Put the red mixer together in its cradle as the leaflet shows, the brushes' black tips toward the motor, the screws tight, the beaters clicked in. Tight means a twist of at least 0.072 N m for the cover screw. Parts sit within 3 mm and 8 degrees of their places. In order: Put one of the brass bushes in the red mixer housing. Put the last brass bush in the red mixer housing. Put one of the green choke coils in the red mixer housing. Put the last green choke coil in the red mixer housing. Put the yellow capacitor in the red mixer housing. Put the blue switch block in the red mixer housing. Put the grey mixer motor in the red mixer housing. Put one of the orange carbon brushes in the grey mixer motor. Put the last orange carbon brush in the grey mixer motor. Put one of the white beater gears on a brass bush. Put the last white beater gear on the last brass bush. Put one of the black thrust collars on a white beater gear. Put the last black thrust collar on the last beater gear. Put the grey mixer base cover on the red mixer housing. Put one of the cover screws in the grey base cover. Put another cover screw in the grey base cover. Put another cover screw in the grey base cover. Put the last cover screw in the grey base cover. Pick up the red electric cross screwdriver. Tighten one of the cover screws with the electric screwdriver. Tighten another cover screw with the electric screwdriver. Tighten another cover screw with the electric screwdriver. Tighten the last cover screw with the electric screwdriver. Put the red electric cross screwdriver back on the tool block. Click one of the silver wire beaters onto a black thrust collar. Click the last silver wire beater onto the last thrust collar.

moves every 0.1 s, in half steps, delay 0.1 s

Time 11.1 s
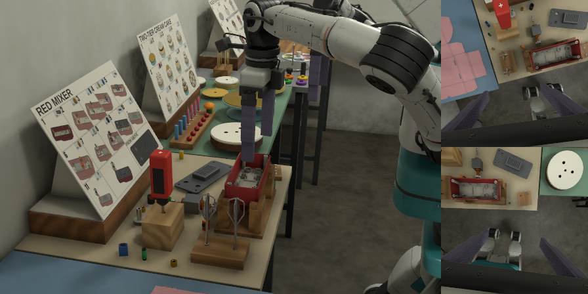C524 R565606585500600500534500594128e596573644 L520610502500600500534500594128e565546442

hold
R499490506 L500492500
R495476515e515476505 L500482500
R490460532e530456511 L500474500
R487446551e541446515 L500474500
R483444570e550446517 L500482500
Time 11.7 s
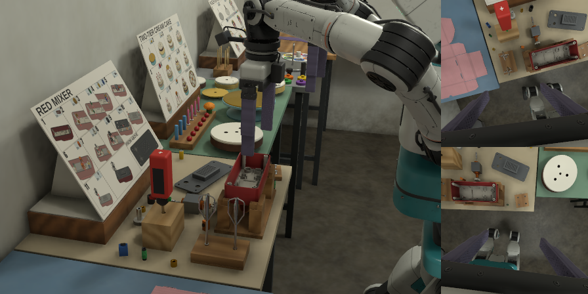C524 R563600590500600500534500594128e599568646 L520605502500600500534500594128e566545443

R477448584e554450516
R476456586e549458511
R477464582e540464507
R482476568e527474503
R487486549e518482501
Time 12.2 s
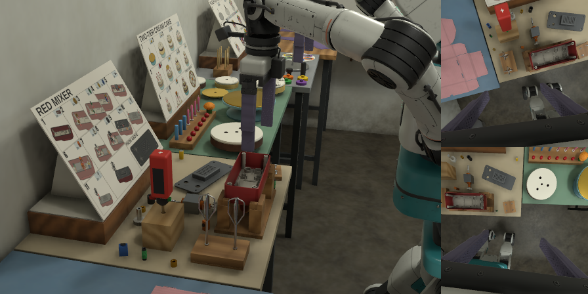C524 R557587613500600499534501594128e613554649 L520604502500600500534500594128e566545443

R491492528e510490498
R496496511 L500500500
hold
hold
hold
hold
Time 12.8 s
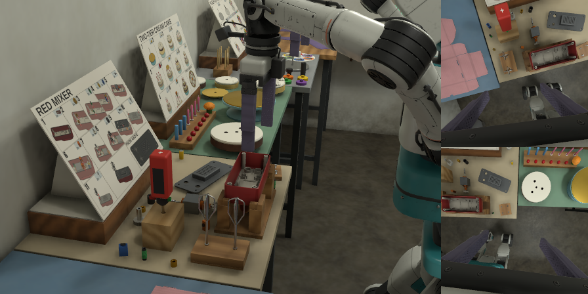C524 R556586617500600500534500594128e615553649 L520604502500600500534500594128e566545443

L502498498
L501496494502498500500
L500496488504498501500
L499494484504496501500e515498485
L501490482502496502500e519494484
L500488478505494503500e521498480
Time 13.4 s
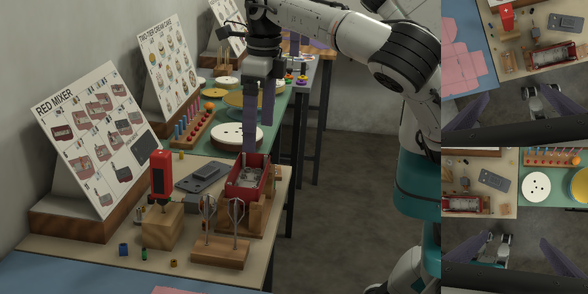C524 R556586616500600500534500594128e615553649 L521602499499600502532498595128e569545440

L501490473507494503500e523504473
L503488471507494503500e527504472
L504486469509494502500e529506470
L506488468511492502500e531510468
L508490468511492502500e532514465
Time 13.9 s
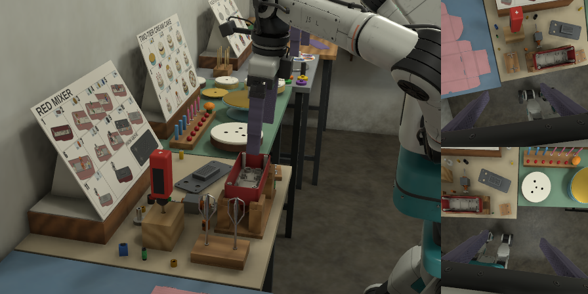C524 R556586617500600500534500594128e615553649 L521599492496599509527492596128e575546434

L508490468513494504500e534518463
L511490470515494503500e536520463
L513494471516494501500e534526463
L514496475516496501500e532530463
L515500481518498501500e530536464
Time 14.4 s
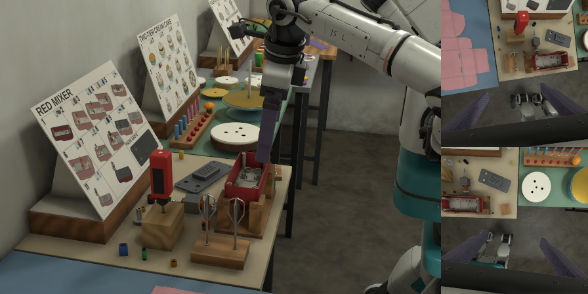C524 R556586617500600500534500594128e615553649 L525597483492597525521477595128e586554421

L515500485521500502500e528540464
L517502491523502502500e524546467
L518504501522504500500e519550470
L518504509524506499500e513552473
L517504517525508501500e508554476
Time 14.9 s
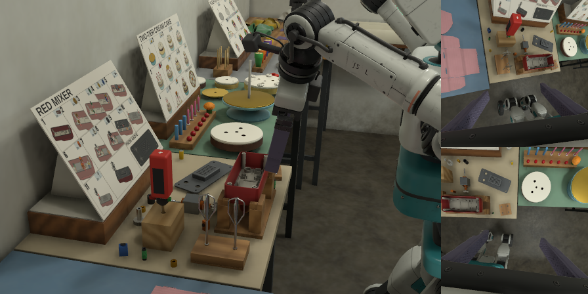C524 R556586617500600500534500594128e615553649 L529598481492590543523459588128e591564413

L519504525525512501500e499556482
L522502532523516502500e493554487
L524498540523518502500e486556490
L525496546523520504500e477554496
L526494552523524504500e473552499
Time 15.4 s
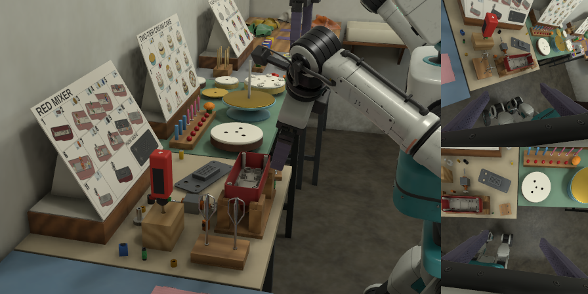C524 R556586617500600500534500594128e615553649 L534598490497577564535441573128e591580409

L529490556521526502500e461546507
L527488558516524501500e454544513
L523490557514524499500e448540518
Re500496500 L518490554512522498500e444530525
Re500498498 L510492551507520495500e439518532
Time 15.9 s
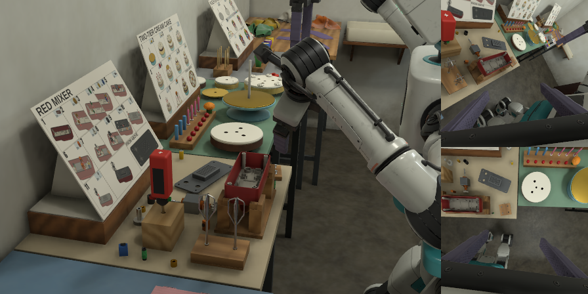C524 R556586617500600500534500594128e615553650 L541595507514565575551430551128e577594412

Re502500498 L504494552502518491500e432508539
Re502500500 L496498552496516489500e431496546
Re500500500 L491502549490514490500e432484551
L490504547484510491500e439472554
L490506547478506492500e445460555
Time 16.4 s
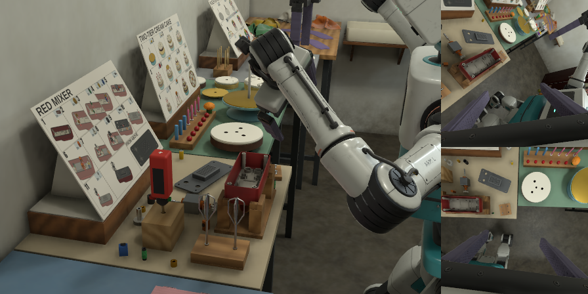C524 R556586617500600500534500594128e615553649 L541595519529566569552428547128e562593422

L488506543475504495500e450454558
L487506539471504499500e458448559
L488506533470500502500e470440555
L487502527470496504500e479434553
L483500519469494508500e487436549
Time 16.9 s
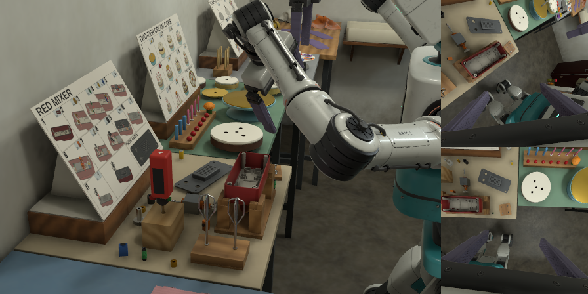C524 R556586617500600500534500594128e615553649 L537596530533582547551443565128e548576441

L480498514469492510500e495434548
L479496508470492512500e503432546
L478492504472490513500e508438541
L479490498472486513500e511442539
L478486494474486513500e517444535
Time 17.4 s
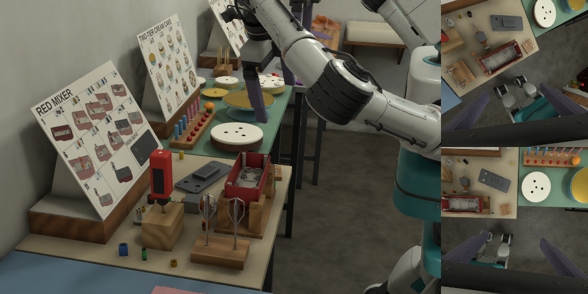C524 R556586617500600500534500594128e615553649 L532595532522594526549467580128e548562451

L478484492478486514500e518448531
L480482492480486514500e519454527
L482482489482486514500e521460525
L484482489484488513500e521464523
L486482488486490511500e518470519
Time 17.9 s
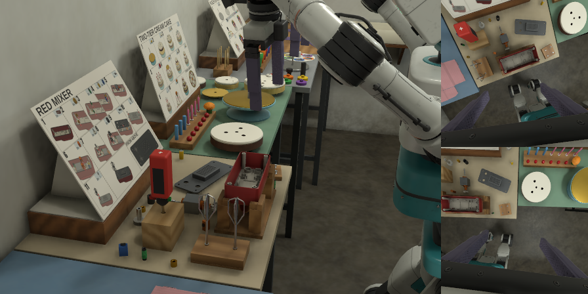C524 R556587617500600500534500594128e615553649 L527590529508599508541489591128e553549460

L488484490490490510500e515476515
L490486492493492507500e514482510
L493490495495494505500e510486508
L495494497
L498498498498500502500
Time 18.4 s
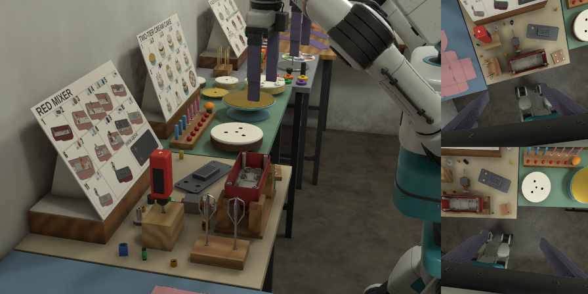C524 R556586617500600500534500594128e615553649 L524587527501600501534499594128e557542464

hold
hold
B502500501
B510500504
B524500509
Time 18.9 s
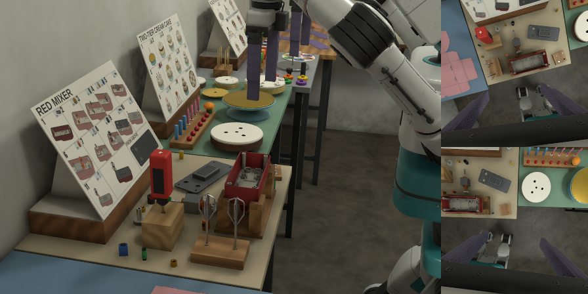C524 R555586617500600500534500594128e613553650 L523586527499600500534500594128e556542464

B539500514
B550501518
L496502501 B557501520
L500500498 B559501521
B557501521
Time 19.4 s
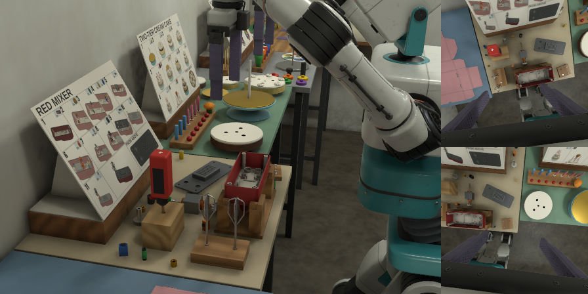C524 R527586619500600500528500596128e588553654 L501586527500600500528500596128e540542466

B551501519
B540501515
B527501510
B512500505
hold
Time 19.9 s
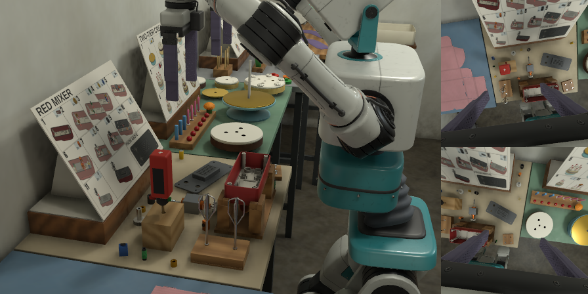C524 R501587619500600500523500597128e557553658 L480587526500600500523500597128e521542467

L504498501
hold
hold
hold
hold
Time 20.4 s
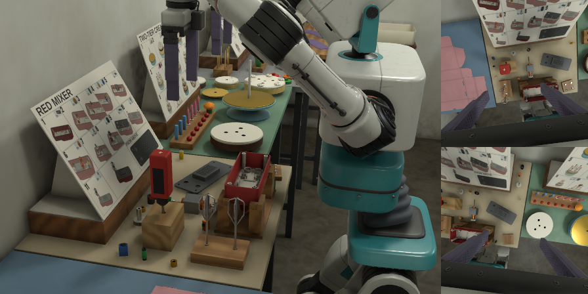C524 R502586619500600500523500597128e556553658 L481587526500600500523500597128e521542467

R512514510e517500513 L498500478500496500500
R523530522500502500500e536500528 L493500452500492500500
R537546536500506500500e557500542 L489502429500486500500
R547560546500508500500e572502549 L486506415500480500489
R555570553500510500500e574522555 L487526419500476500500
